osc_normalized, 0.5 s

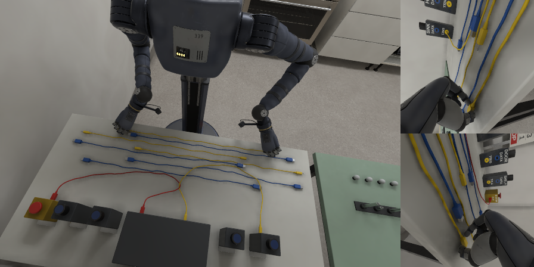R 271 -313 13, 1 -65 -76, 100 0 1, 10, tips 15 30 124, 15 65 126, 6 43 74, -10 40 66, -21 39 60. L 267 443 13, 0 65 -76, -100 -1 0, 3, tips 15 -32 124, 16 -58 124, 6 -43 74, -10 -40 66, -21 -39 60. Base. Camera 698 86 850, -49 -1 -87, -14 99 7

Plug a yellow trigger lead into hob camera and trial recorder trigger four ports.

[0.002, -0.001, 0.000, 0.000, 0.000, 0.000, 0.99, -0.003, 0.045, 0.004, 0.005, -0.041, 0.000, 0.000, 0.000, 0.000, 0.000, 0.000, 0.000, 0.000, 0.000, 0.000, -0.001, -0.002, -0.003, 0.000, 0.000, 0.000, 1.00, 0.000, -0.034, -0.002, 0.004, 0.037, -0.001, 0.000, 0.000, 0.000, 0.000, 0.000, 0.000, 0.000, 0.000, 0.000, 0.000, 0.000, 0.000]
